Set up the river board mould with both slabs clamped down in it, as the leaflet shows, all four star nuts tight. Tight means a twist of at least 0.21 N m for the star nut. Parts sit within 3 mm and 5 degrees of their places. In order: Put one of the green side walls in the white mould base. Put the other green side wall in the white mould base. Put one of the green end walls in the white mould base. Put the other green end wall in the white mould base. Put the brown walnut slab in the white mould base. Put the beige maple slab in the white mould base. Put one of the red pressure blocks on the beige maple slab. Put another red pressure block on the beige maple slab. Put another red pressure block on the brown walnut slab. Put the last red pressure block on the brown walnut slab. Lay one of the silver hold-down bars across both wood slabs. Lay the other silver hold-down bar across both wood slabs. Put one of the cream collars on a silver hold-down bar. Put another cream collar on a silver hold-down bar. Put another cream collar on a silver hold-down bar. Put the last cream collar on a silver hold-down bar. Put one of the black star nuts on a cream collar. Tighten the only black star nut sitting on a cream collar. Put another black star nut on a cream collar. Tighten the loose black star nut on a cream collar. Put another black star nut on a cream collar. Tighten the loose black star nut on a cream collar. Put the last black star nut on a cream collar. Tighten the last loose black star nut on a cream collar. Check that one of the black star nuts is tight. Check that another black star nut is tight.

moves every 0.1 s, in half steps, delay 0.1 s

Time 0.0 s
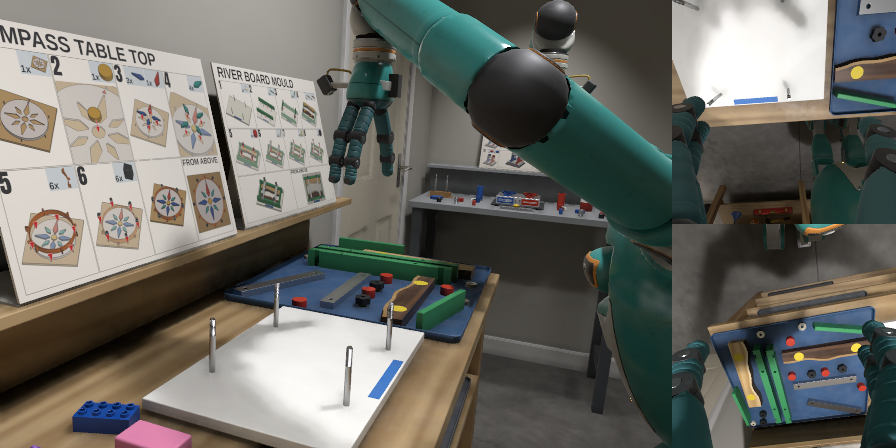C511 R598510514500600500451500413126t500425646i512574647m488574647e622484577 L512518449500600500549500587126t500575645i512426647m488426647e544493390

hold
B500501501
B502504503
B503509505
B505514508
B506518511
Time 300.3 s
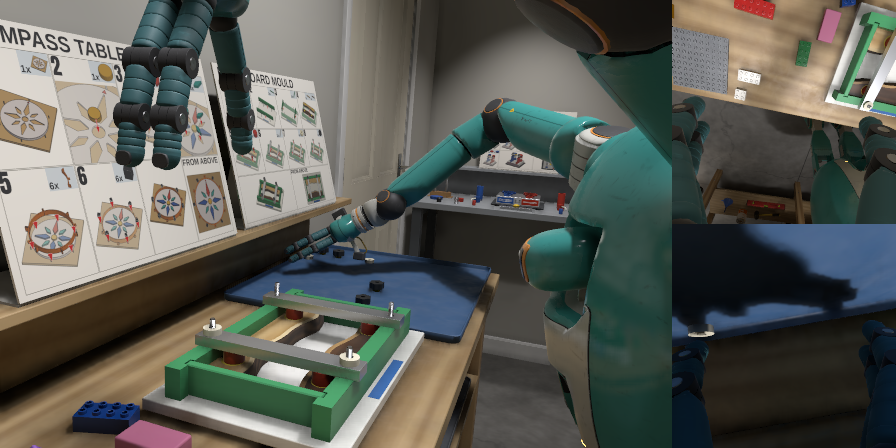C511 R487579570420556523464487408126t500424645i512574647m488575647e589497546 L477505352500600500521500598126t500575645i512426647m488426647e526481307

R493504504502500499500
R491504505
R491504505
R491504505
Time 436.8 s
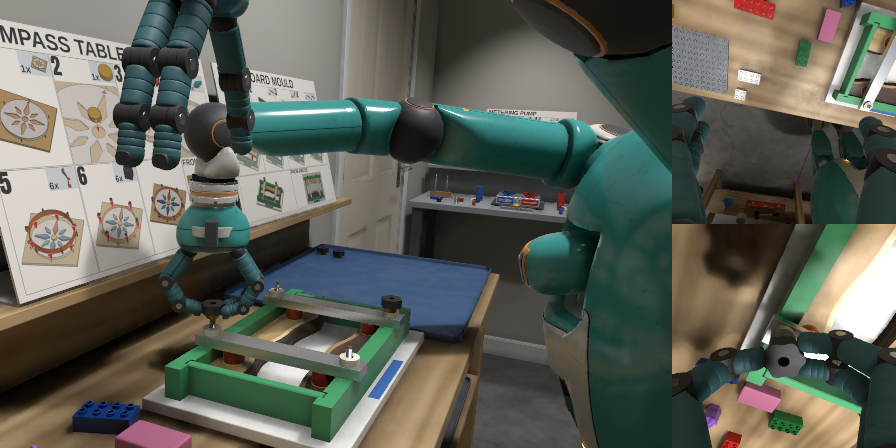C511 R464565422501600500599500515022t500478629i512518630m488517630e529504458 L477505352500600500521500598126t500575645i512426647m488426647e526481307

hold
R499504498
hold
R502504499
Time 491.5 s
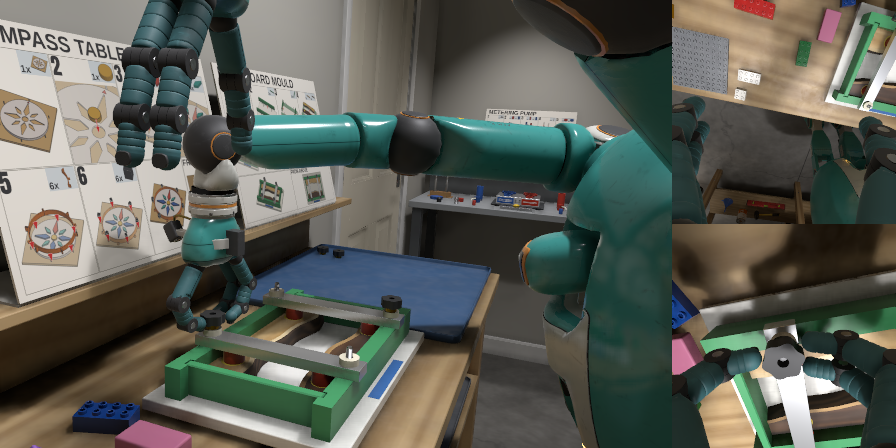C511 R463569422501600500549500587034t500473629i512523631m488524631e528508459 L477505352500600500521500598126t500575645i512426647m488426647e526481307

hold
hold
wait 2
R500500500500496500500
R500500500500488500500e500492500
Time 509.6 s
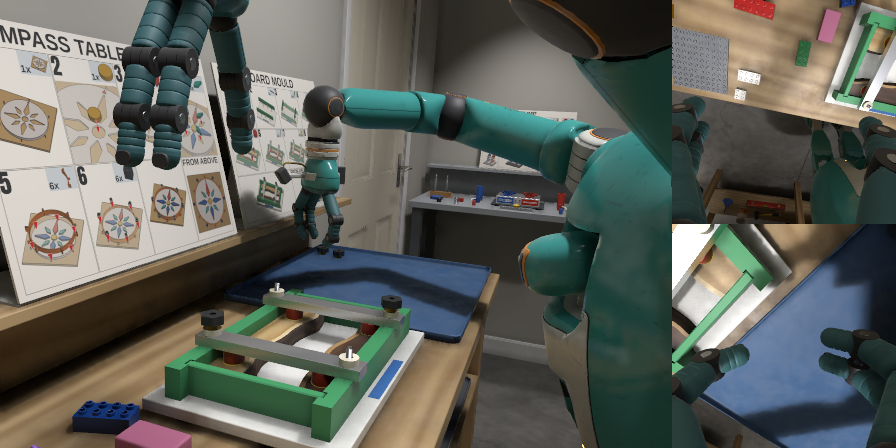C511 R496554494499600500450500587057t500463635i512537636m488537636e561497533 L477505352500600500521500598126t500575645i512426647m488426647e526481307

R536502587501480497500t500496506i500503505m500503505
R537506589499480498500t500497504
R535508590500480500500t500494507i500506506m500506506
R535508590500482500500t500498503i500502503m500502503
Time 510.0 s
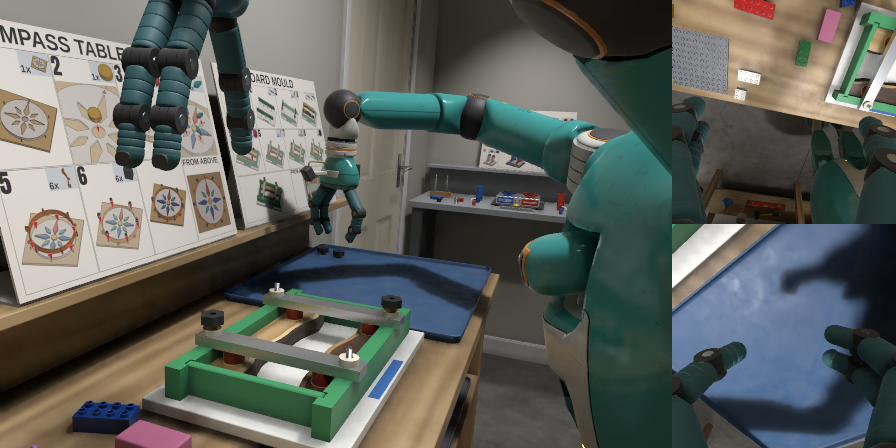C511 R505555514500600500437500578065t500459641i512541642m488541642e575496541 L477505352500600500521500598126t500575645i512426647m488426647e526481307

R534510588500482500500t500491503i500508503m500509503
R532512589500482500500t500498502i500500502m500501502
R534512588502482499500t500491501i500508501m500508501e544494511
R536512587502482499500t500497501i500503501m500502501
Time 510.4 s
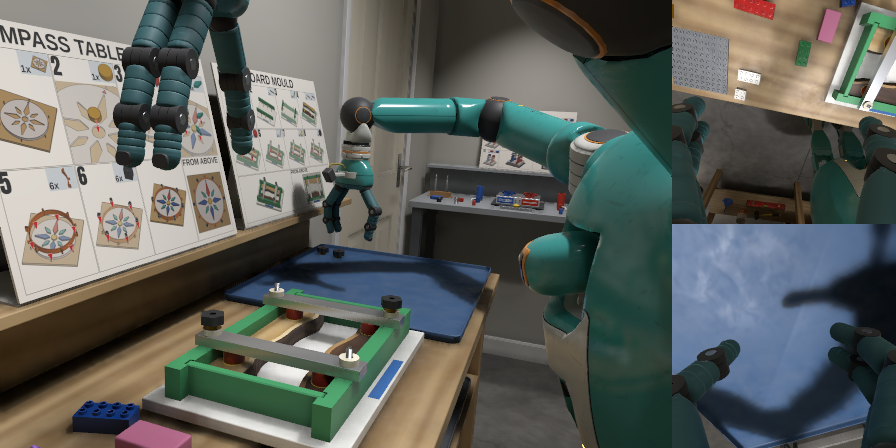C511 R512557534500600500426500568079t500452645i512547646m488548646e587497546 L477505352500600500521500598126t500575645i512426647m488426647e526481307

R534512588500482500500t500489500i500511500m500511500
R535514590500484500500t500497500i500503500m500503500
R536510592500484500500t500490500i500510500m500510500
R536508592502482499500t500497500i500502500m500502500
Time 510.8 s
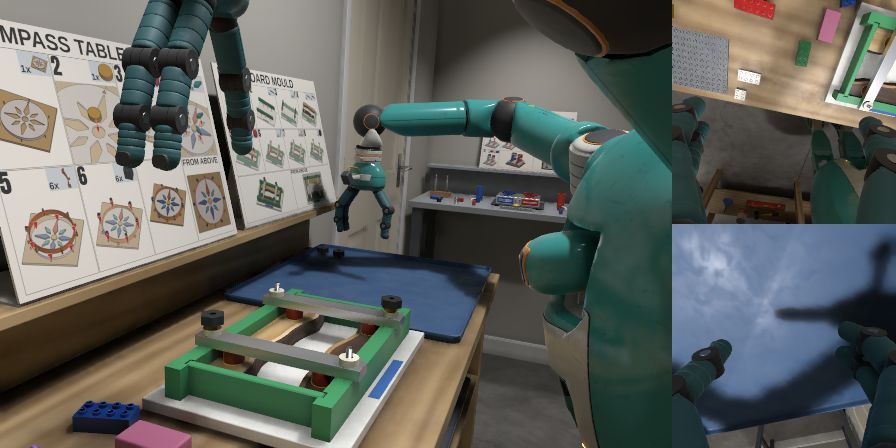C511 R520560554500600500418500557094t500444646i512555647m488555647e595497548 L477505352500600500521500598126t500575645i512426647m488426647e526481307

R534510588503482501500t500490500i500510500m500510500
R533514586501482502500t500496500i500502500m500502500
R526530581500486500500t500491500i500510500m500509500
R513546570502490499500t500490500i500512499m500512499
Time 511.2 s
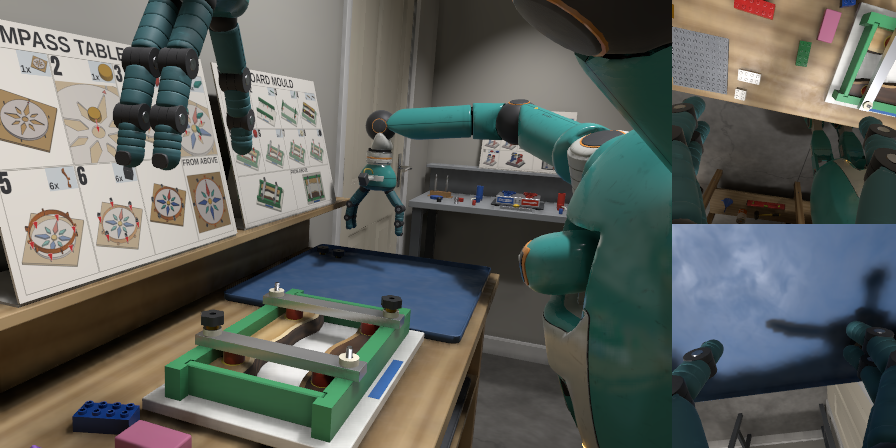C511 R528562574499600500411500546109t500436646i512562647m488562647e598498548 L477505352500600500521500598126t500575645i512426647m488426647e526481307

R502554553502494499500
R497550533t500493500e474518498
R496536518t500497500i500502500m500502500
R497520511
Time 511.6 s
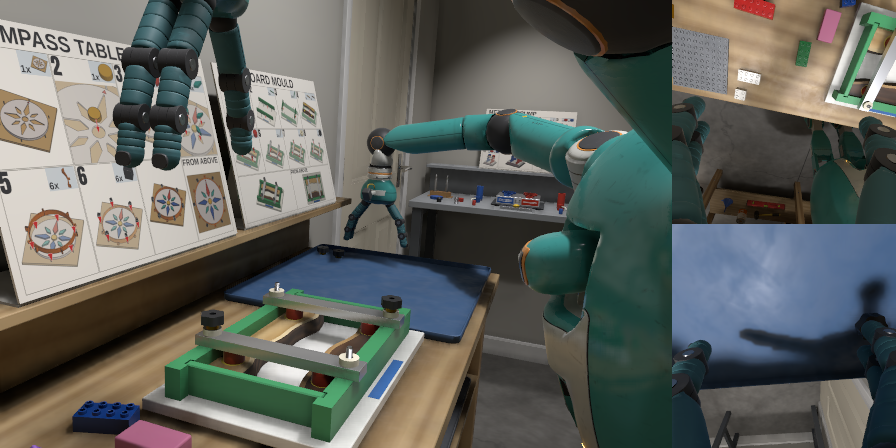C511 R530573586500600500409500541126t500426646i512573646m488574646e593503548 L477505352500600500521500598126t500575645i512426647m488426647e526481307

R498512505
hold
hold
hold
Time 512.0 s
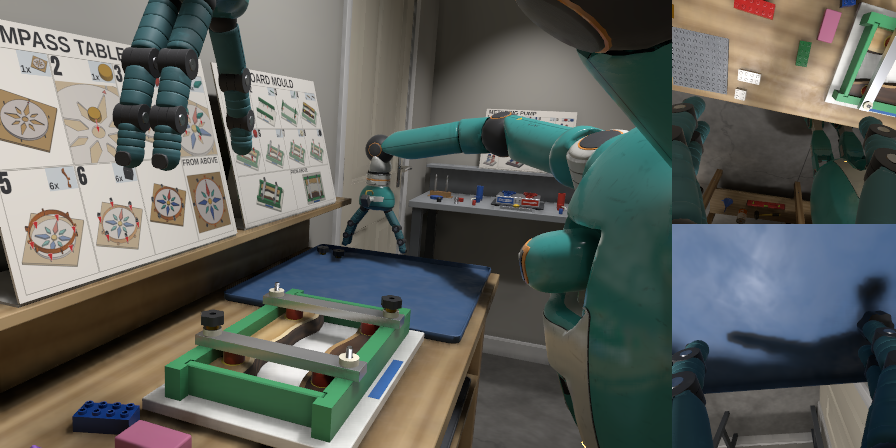C511 R529576588500600500409500541126t500425646i512574646m488574646e591504548 L477505352500600500521500598126t500575645i512426647m488426647e526481307

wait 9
R498502501
R495506503
R488508504
R483508506
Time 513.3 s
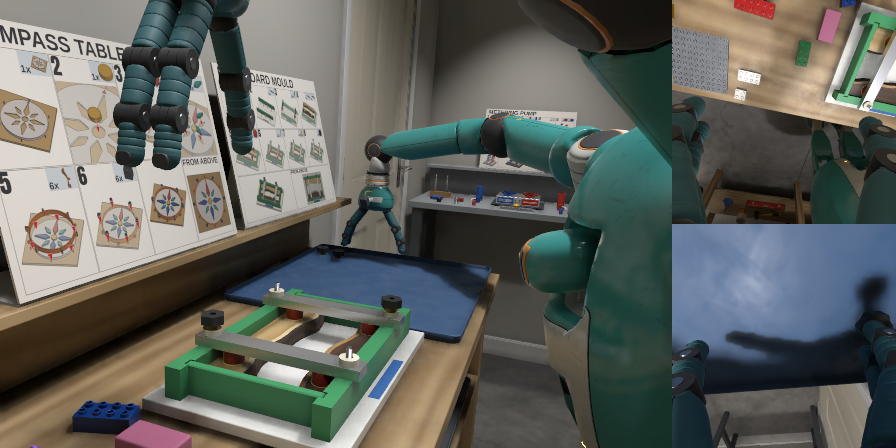C511 R528577588500600500409500541126t500425646i512574646m488574646e590505548 L477505352500600500521500598126t500575645i512426647m488426647e526481307

R481510507
R482510505
R483510506
R482508509
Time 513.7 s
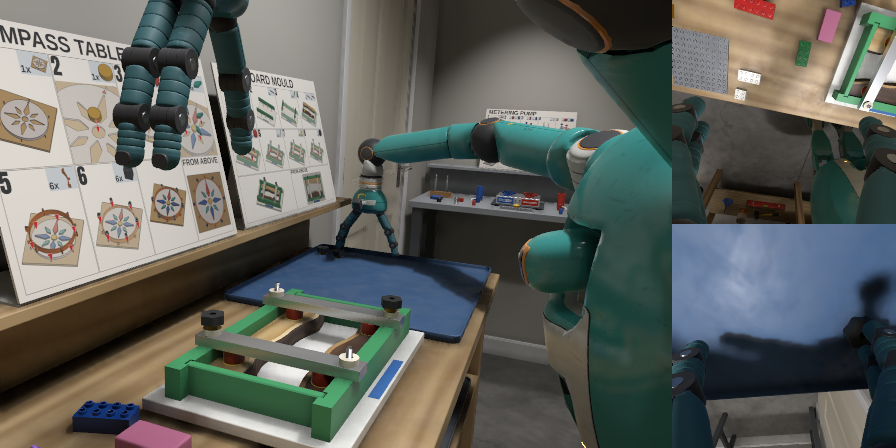C511 R524579589500600500409500541126t500425646i512574646m488574646e585508547 L477505352500600500521500598126t500575645i512426647m488426647e526481307

R480508508
R481504507
R486502507
R491500505
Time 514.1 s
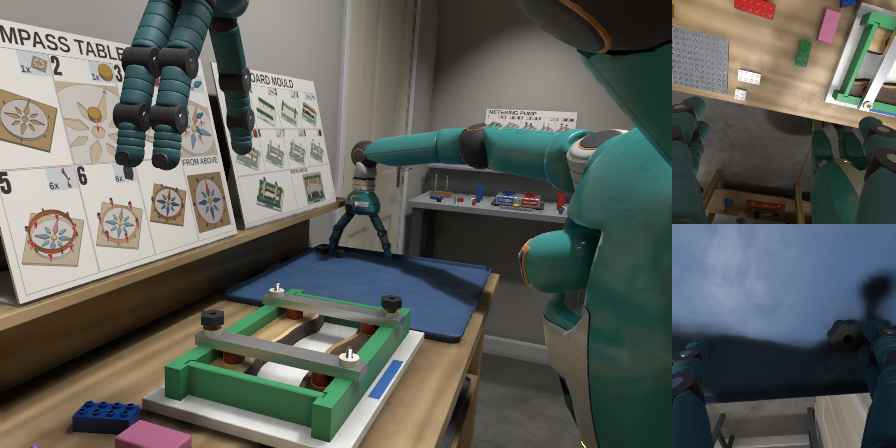C511 R520580591500600500409500541126t500425646i512574646m488574646e578511545 L477505352500600500521500598126t500575645i512426647m488426647e526481307

hold
hold
hold
R501502502
R501504502
